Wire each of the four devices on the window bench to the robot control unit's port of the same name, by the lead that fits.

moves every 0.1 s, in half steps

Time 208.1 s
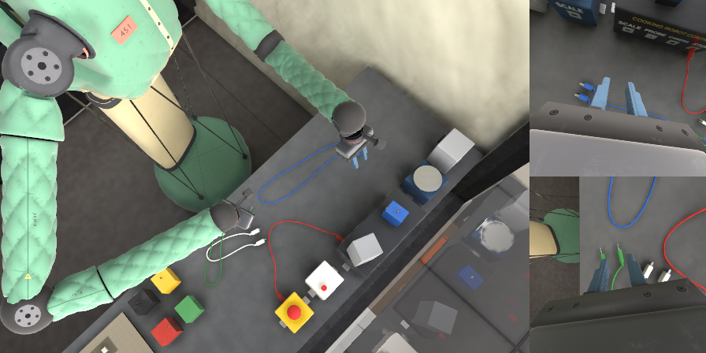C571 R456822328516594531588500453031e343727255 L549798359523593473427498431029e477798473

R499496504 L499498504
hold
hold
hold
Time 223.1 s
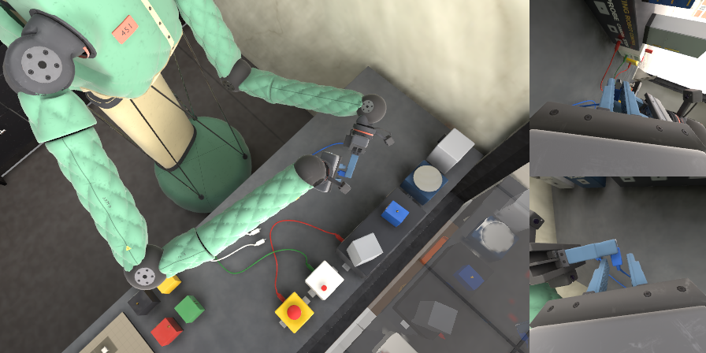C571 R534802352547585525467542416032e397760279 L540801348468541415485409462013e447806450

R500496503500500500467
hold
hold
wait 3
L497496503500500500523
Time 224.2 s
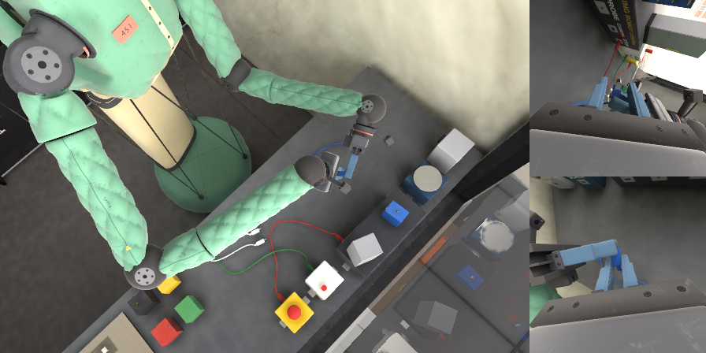C571 R535802352547585525467543416015e398759279 L540801348468541415485409462036e447806450

hold
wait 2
L502492513
L509484528
L520476545506500497500
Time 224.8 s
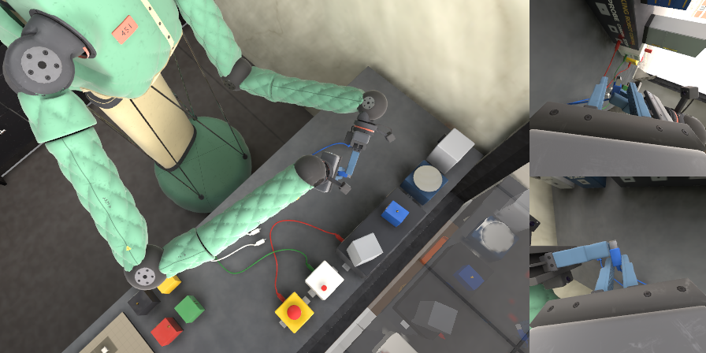C571 R534802352547585525467543416015e398759279 L541799352468541415485409461036e447806451

L532470553513500490500
R499500493496504501500 L536472549521500481500
R501508473489512506500 L539476535527500473500
R504520450479522510500 L537480522528500471500
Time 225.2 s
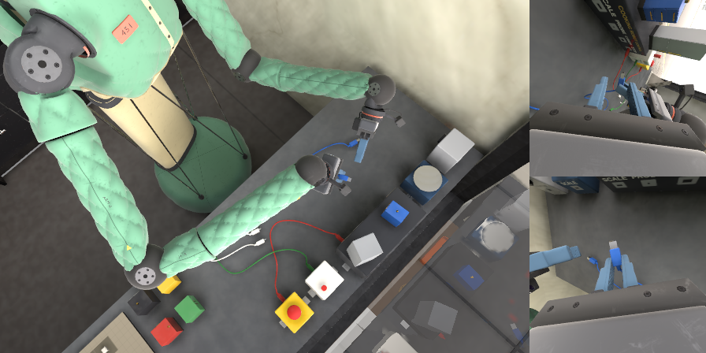C571 R535803348546587518461537416015e398759279 L549794360476559423472420447036e456805458

R503530433473530513500 L534482517525502471500
R502540426469534517500 L528486514520502474500
R501550428468538522500e545498519 L520488511515502479500
R503558433471536522500e551500525 L511492508508502486500
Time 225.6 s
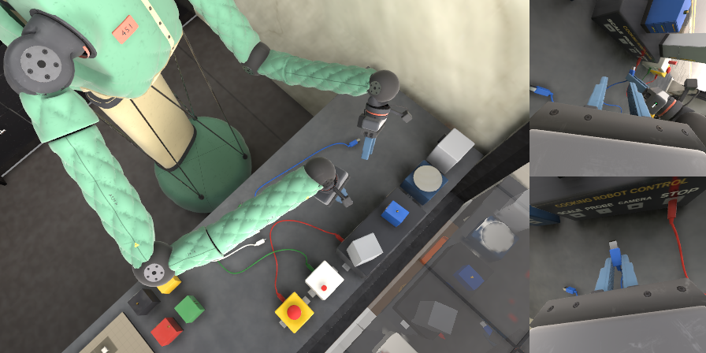C571 R536813333535593489438514423015e403759281 L554792362486572432459433438036e465802463

R509562439476530519500
R512558448483522514500
R515546464490512507500 L497496503
R512528479494504503500
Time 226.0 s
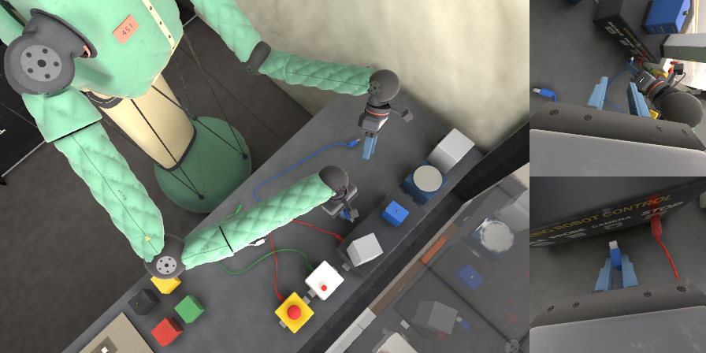C571 R539825323524594475428500431015e409760285 L555792362487572432458434438036e466802464

R504510493
R500498500
hold
hold
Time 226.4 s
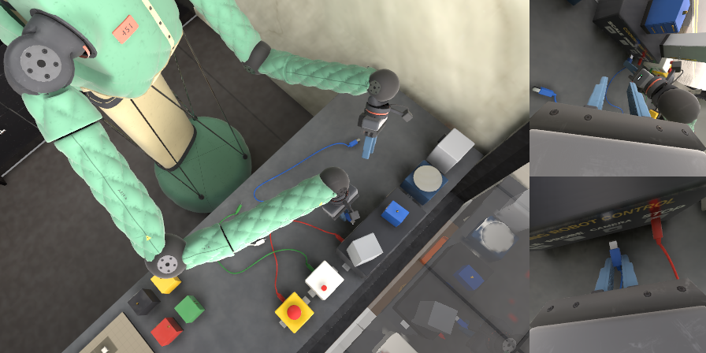C571 R539826322524594475428500431015e410761286 L555792363487572432458434438036e466802464

R503498494
R503498486499500499500
R504496484
R506496491
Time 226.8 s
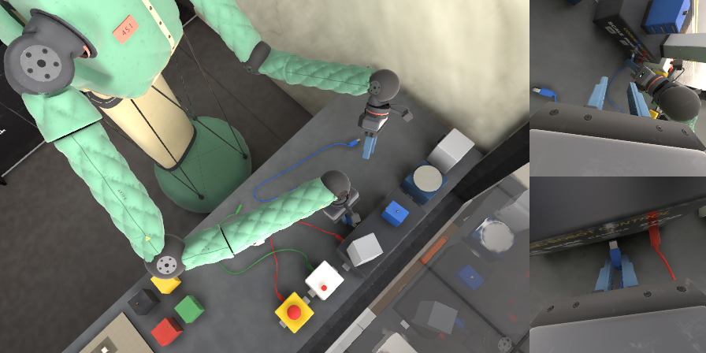C571 R540826319524594474428500431015e410760286 L555792363487572432458434438036e466802464

R506496497
hold
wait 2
R500496500
R503496497
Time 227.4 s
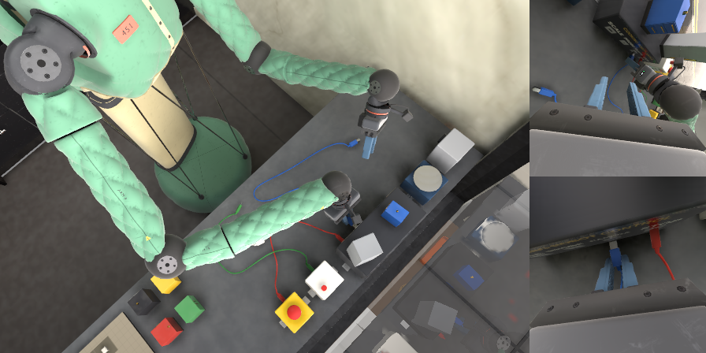C571 R541826319524594474428500431015e410760286 L555792363487572432458434438036e466802464

R507498493
R510498493
R507498496
R503498497
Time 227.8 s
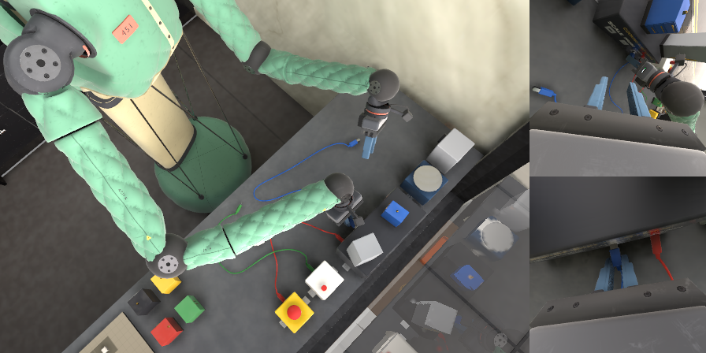C571 R542826317524594474428500431015e411760286 L555792363487572432458434438036e466802464

hold
hold
R504498496
R508498491
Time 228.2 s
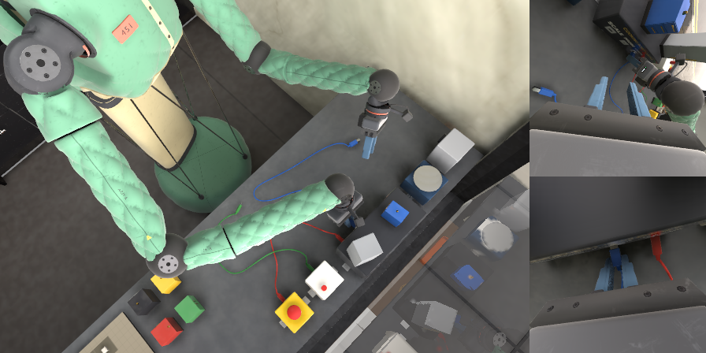C571 R542826317524594475428500431015e411760286 L555792363487572432458434438036e466802464

R510498490
R511498489
hold
hold
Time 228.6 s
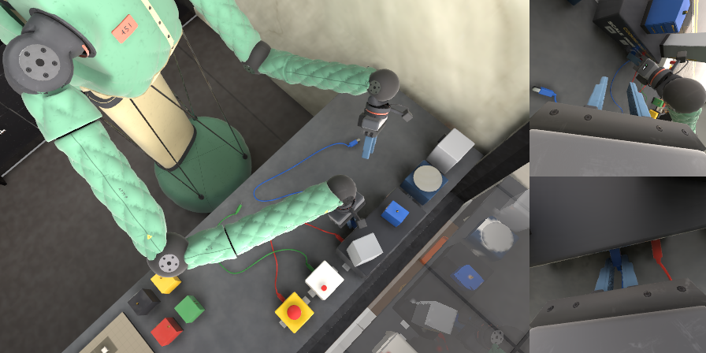C571 R543826316524594475428500431015e412759286 L555792363487572432458434438036e466802464

R500498500e509496503
R496498504
hold
hold
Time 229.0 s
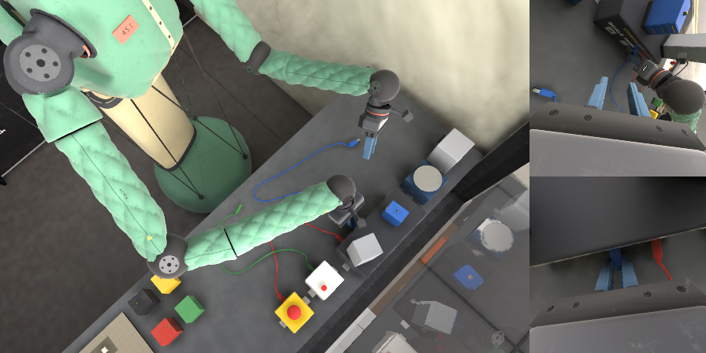C571 R543826316524593474428500431015e412759286 L555792362487572432458434438036e466802464

hold
R496498504500500500519 L517494520507502493500
L541492538515504487500e548480514
L566490556522506480500
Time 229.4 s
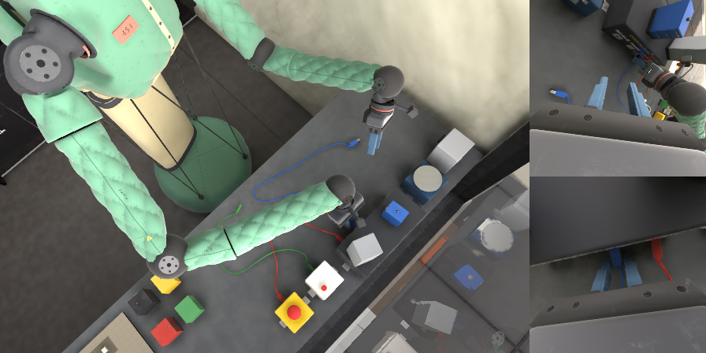C571 R543826316525593474428500431033e412759286 L561791367490578438453441434036e470801466

R496492504 L577494567525508477500
R492472509 L586494575527510473500
R489450520500498500500 L587498577528510471500
R492440548503486503500 L589498578528510469500
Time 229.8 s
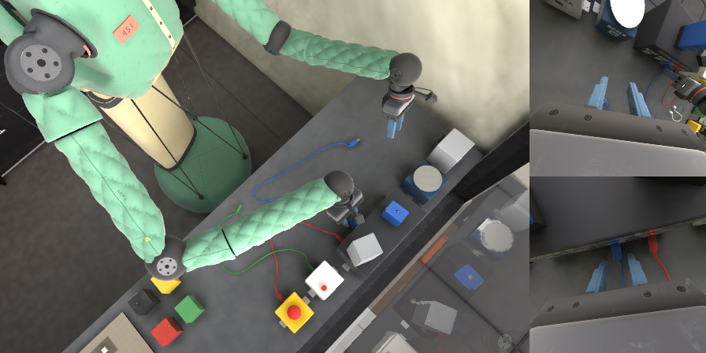C571 R542820319525594475429500430034e411758284 L579791382503589455439466429036e485794477

R501444576506470506500e533482507 L590500577528512469500
R512458593507458510500e547482515 L583506570525512471500
R518470602507450513500e557484525 L577506564521510473500
R520484606507448513500e561490532 L560508553517508477500
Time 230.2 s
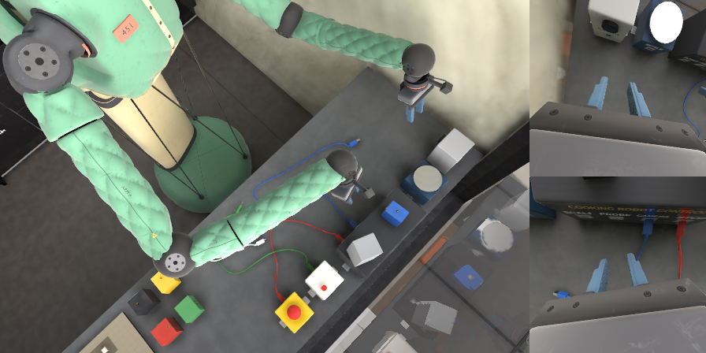C571 R544813338524596487453500412034e417755286 L596792395518593469429491430036e495786489

R518488604507448513500 L544502538511506483500
R517496603506448514500 L521500518507502490500
R517502597503448514500 L504498507503500497500
R514510600503448514500
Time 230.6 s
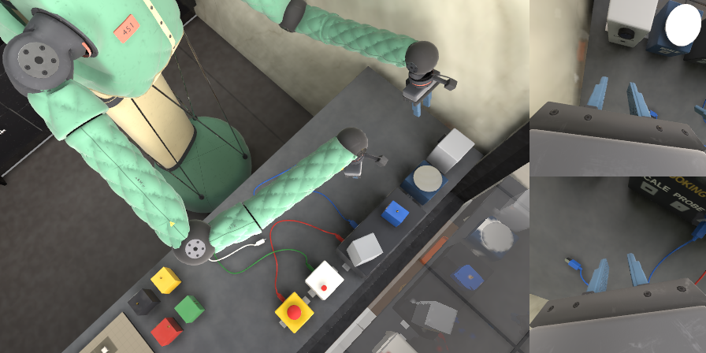C571 R548813360517599498489500401034e429753293 L600793399523594473427498432036e498784493

R512516596502448513500
R514520597500448514500e573492566
R515522593497450514500
R515524590497450514500
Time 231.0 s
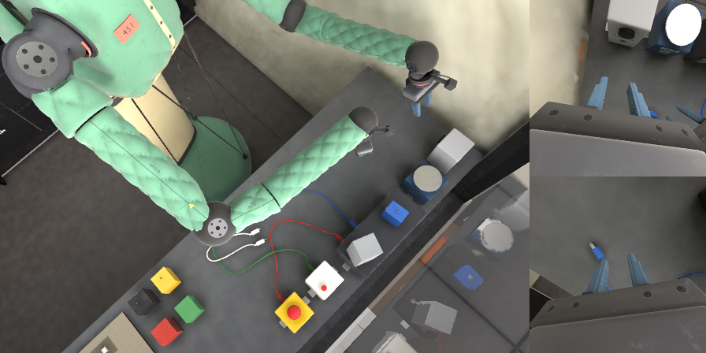C571 R552818380506600502526500404034e443752305 L600793399523594473427498432036e498784493

R512524582497454511500
R508518564497464509500
R503514545497474506500
R502506521497486503500
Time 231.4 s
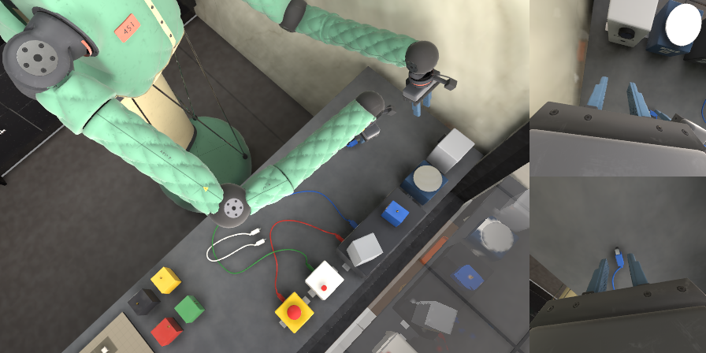C571 R554822392500600500549500413034e452751316 L600793399523594473427498432036e498784493

hold
hold
hold
hold
L497496500
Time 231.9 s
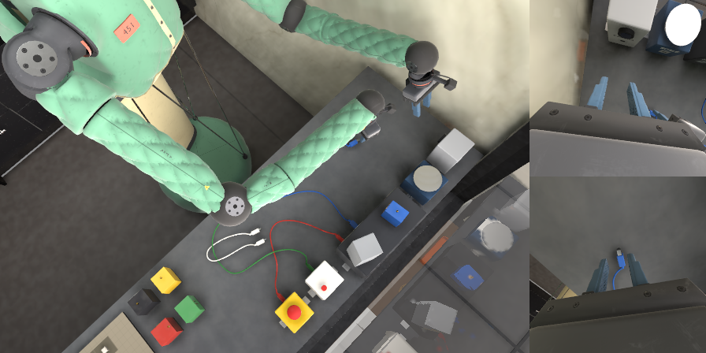C571 R554822392500600500549500413034e453751318 L600793399523594473427498432036e498784493

R497496497 L496496499
R496496496 L494494497
hold
R497498497 L497496497
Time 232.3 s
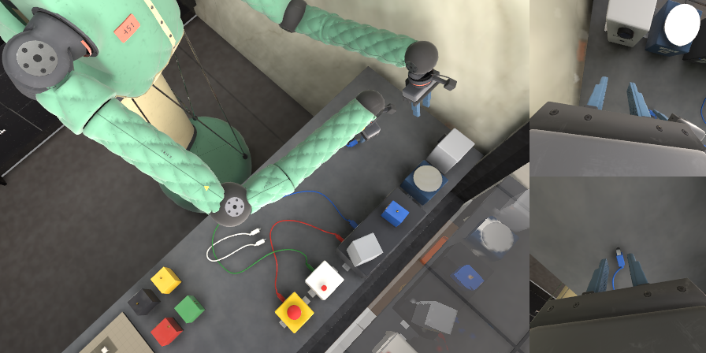C571 R554822392500600500549500413034e452751317 L600793399523594473427498432036e498784493

hold
hold
R497514497500502500500
R496530493500504500500
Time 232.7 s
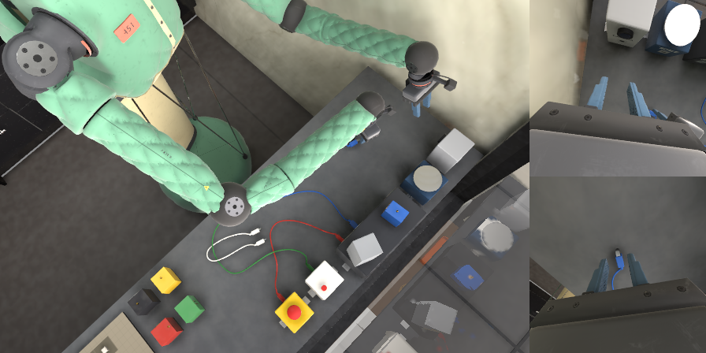C571 R554825391500600500548500413034e452751317 L600793399523594473427498432036e498784493

R494538494e500514517
R496534496501502499500e503510517 L496496499
R497530497
R496526499
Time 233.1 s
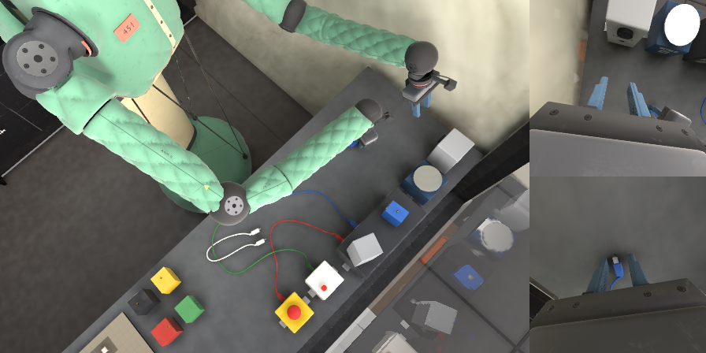C571 R554832391500600500547500412034e451754319 L600793399523594473427498432036e498784493

R497512500
hold
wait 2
R497496500500500500466 L497496500500500500497
hold
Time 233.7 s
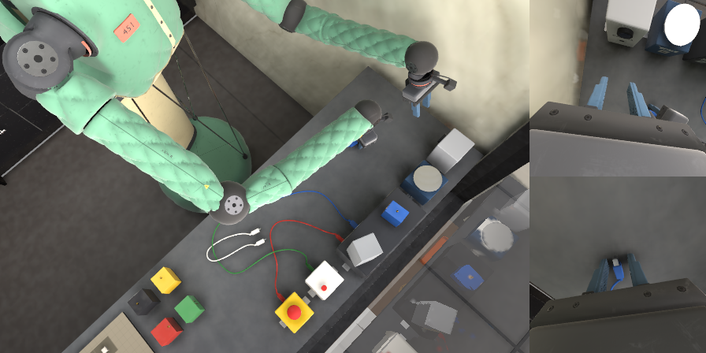C571 R554834391500600500547500412034e451755319 L600793399523594473427498432036e498784493

L497496500500500500507
hold
hold
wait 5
R497484500
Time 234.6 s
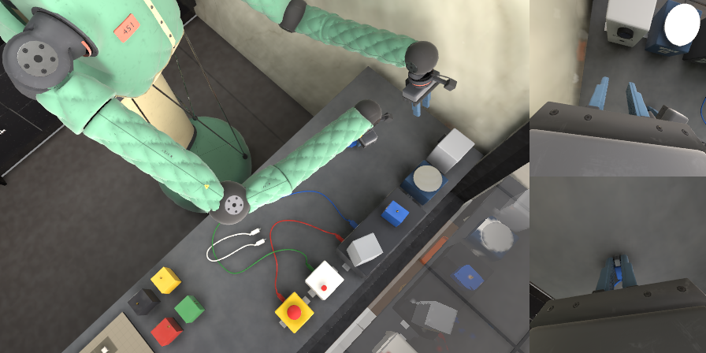C571 R554833391500600500547500412013e451755319 L600793399523594473427498432033e498784493

R499458499501502501500
R506438500510508504500
R514432503524520510500
R523438503536528515500
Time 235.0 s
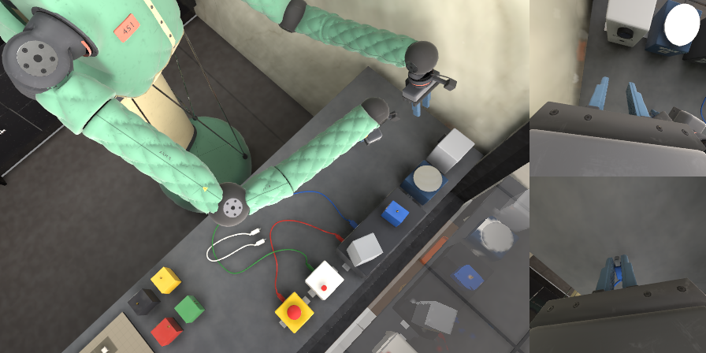C571 R556822391496599512538512408013e451753318 L600793399523594473427498432033e498784493

R527448504541532515500
R528460505541532512500
R530464504541534509500
R531464505541532507500e497518517 L490494499499498501500
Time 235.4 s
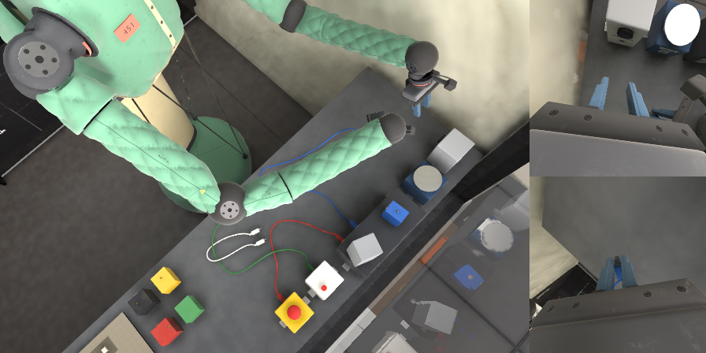C571 R563814392493591542514542410013e449757320 L600793399523594473427498431033e498784493

R533466504541532504500 L479490499494492506500
R537468502542532502500 L469488498489486509500
R541468501544532498500 L463486498486480511500
R544468501544534495500 L456488496483478514500
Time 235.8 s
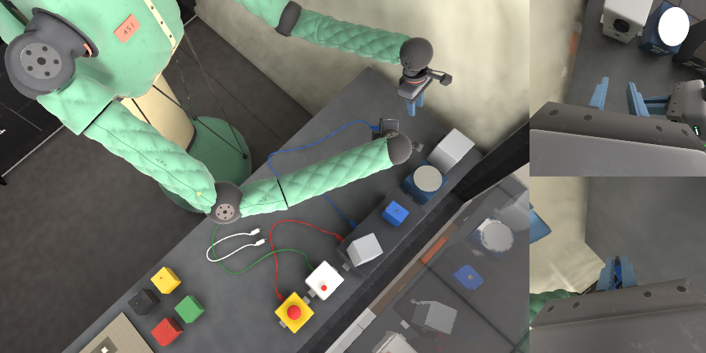C571 R572807393505574568495568427013e446762322 L594791399519593467436487424033e494788492

R544472501542534494500 L452490498482476516500
R542476500541532492500 L450492496480474514500
R544476498538530490500 L450494493478474514500
R537478497532528490500 L452502492476474513500
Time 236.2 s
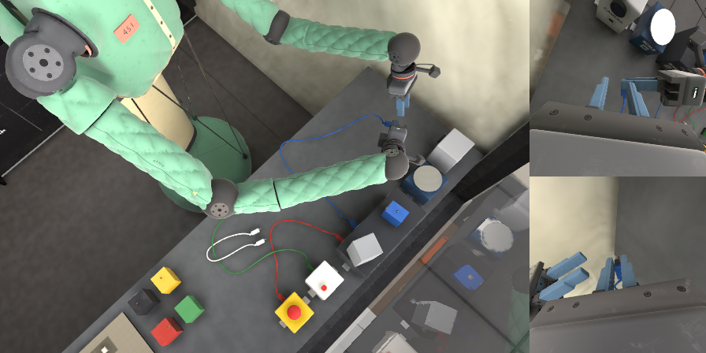C571 R581802392525551582485586451013e442771327 L584790398516589457453468418033e484795489

R530484498525522491500 L455514492478474512500
R516488498515514493500 L465526488483478509500
R507492499507506496500 L479534479489486506500
L493536476494494503500
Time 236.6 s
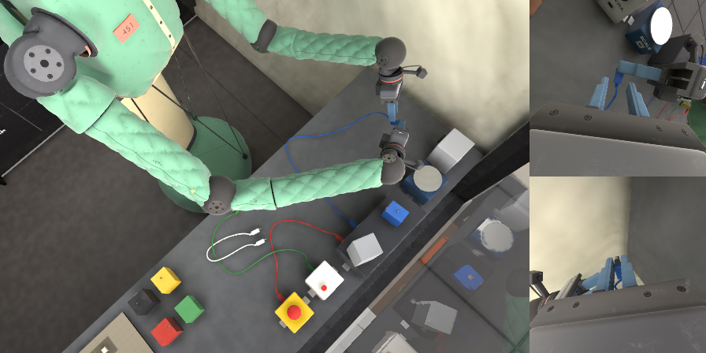C571 R585801392534542584485591461013e439775331 L578797395518584449466457416033e472802485

L500536475
R497498500 L503524483
L500510492
hold
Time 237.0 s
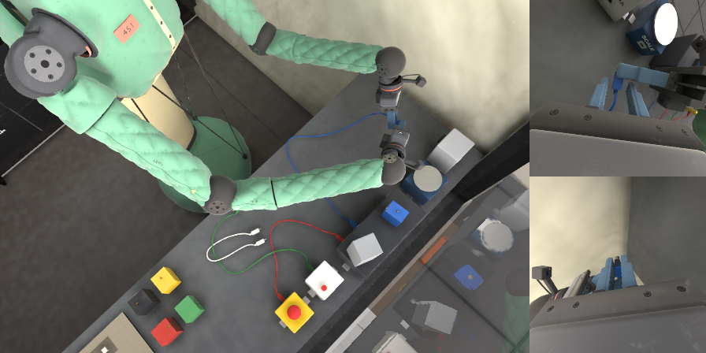C571 R585801392534542584485591461013e440775331 L579802392517584449466456417033e471802484

hold
hold
hold
L499496499500500500467
hold
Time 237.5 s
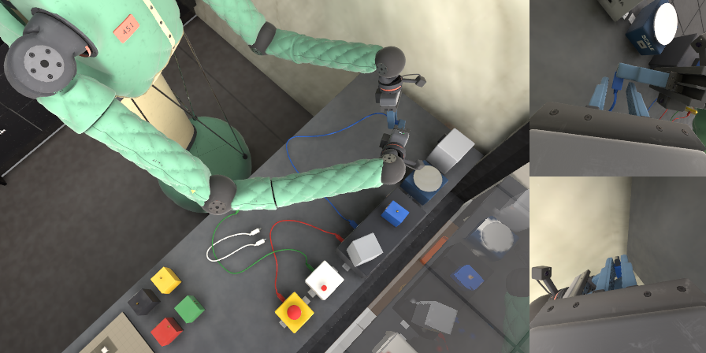C571 R585801392534542584485591461013e440775331 L579801392518584449466456417033e471802484

hold
hold
hold
hold
R497496500500500500523
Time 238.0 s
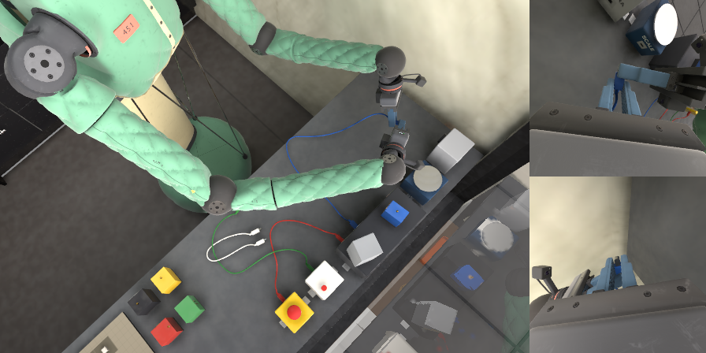C571 R585801392534542584485591461013e439775331 L579801392518584449466457416015e471802484

hold
hold
hold
hold
hold
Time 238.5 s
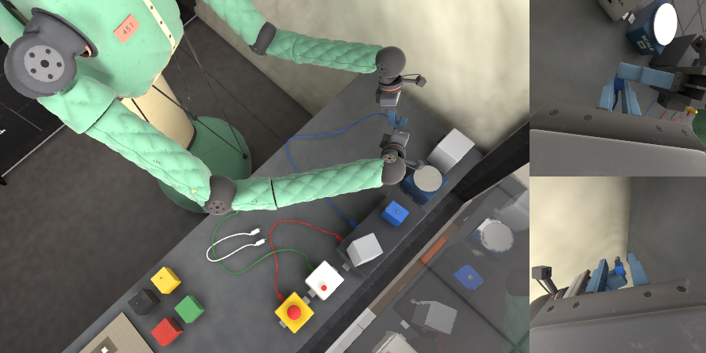C571 R585801392534542584485591461036e440775331 L579801392517584449466456417015e471802484

R491490489
R483480466
R475472448493508501500e483488458
R468470444480520503500 L496496499
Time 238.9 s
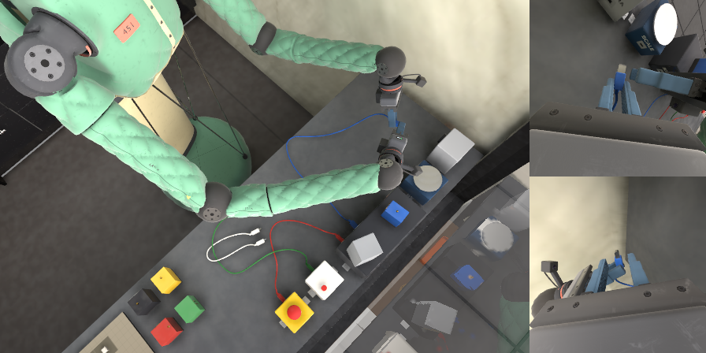C571 R582797385537546581482589458036e436775325 L579801392517584449466456417015e471802484

R467472454469530503500 L506500497503504497500
R467478468463534503500 L524506498511512494500
R471480478462536505500 L551516499520522491500e566464492
R476484479462534505500 L571530499527530487500
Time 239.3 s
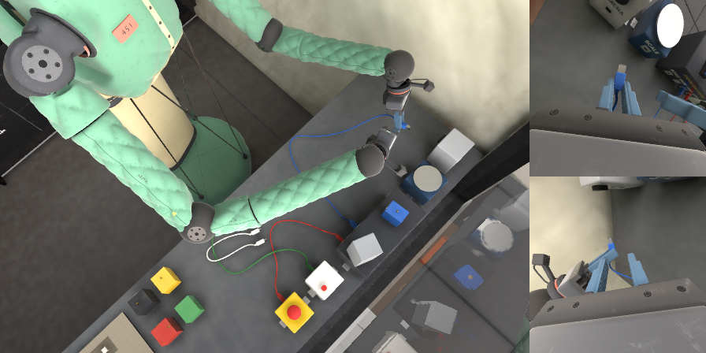C571 R576793378552565555467575443036e427771310 L586804391516588455455466417015e477799484

R481486485468528505500 L575542498531534483500
R483488486476522505500 L575550501531536480500
R486490492486514503500 L568558496527534478500
L562564491522530480500
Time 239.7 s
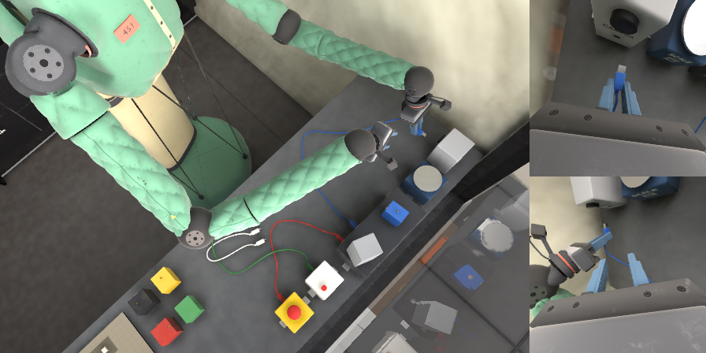C571 R573792375557574537457565437036e426769306 L602816390519593470433490427015e492789484

R493496499497500500500 L548558482515520484500
R496496499 L534546480507510490500
L517528483503504494500
L506510489
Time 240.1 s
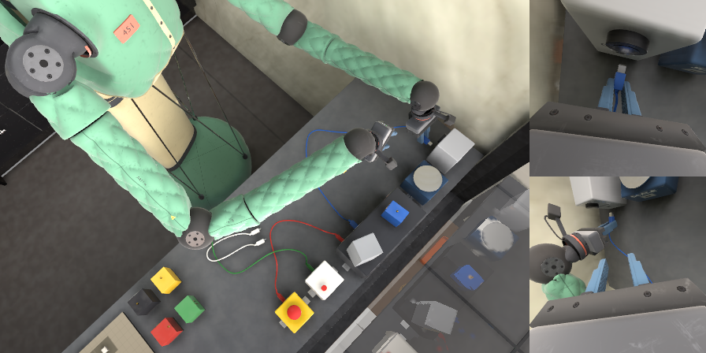C571 R573792375556574537457564436036e426769305 L608825387523594474427498432015e497785481

hold
hold
hold
L504496501
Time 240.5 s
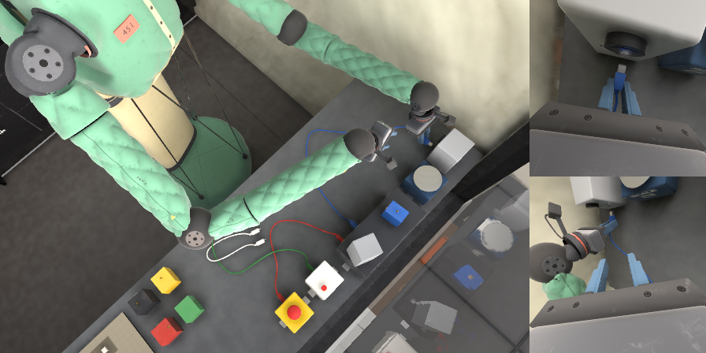C571 R573792375556574537457564436036e426769305 L609825387523594473427498432015e497785480

L511496503499498499500
L514494500
L510496496
L503496494499500499500
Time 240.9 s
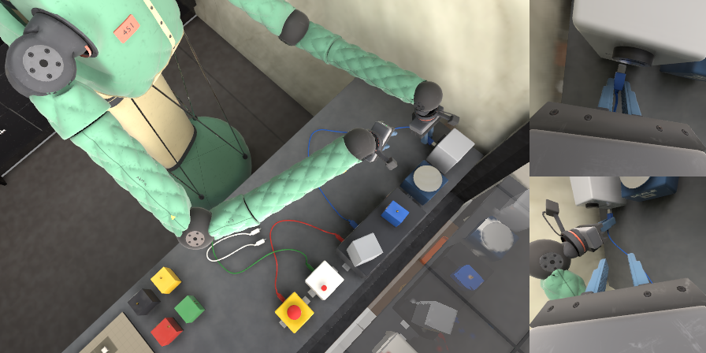C571 R573792375556574537457564436036e426769305 L611825387523593473428498431015e498784479

hold
L497494500
hold
hold
hold
